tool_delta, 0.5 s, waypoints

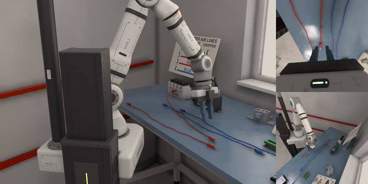R 285 451 1153, 12 97 -22, 88 0 48, 24. Base. Camera 539, -1 28 96, 100 2 0

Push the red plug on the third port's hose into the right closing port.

R470487542504499516500 B500500500
